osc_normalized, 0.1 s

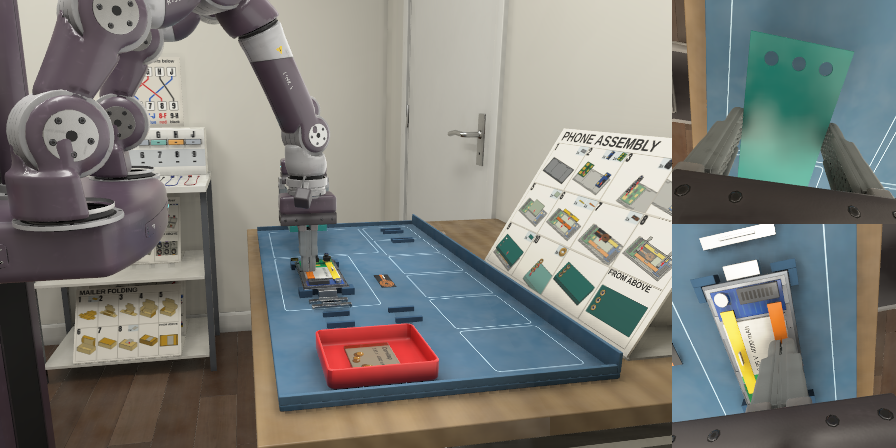R 392 -14 42, 0 0 -100, -100 1 0, 0. L 415 227 77, 0 0 -100, 100 -1 0, 75. Base. Camera 274 -927 324, 18 96 -22, 98 -18 -1

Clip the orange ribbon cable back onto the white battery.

[0.007, 0.006, -0.005, 0.000, 0.000, 0.014, 1.00, 0.000, 0.000, 0.000, 0.000, 0.000, 0.000, -0.39, 0.000, 0.000, 0.000]
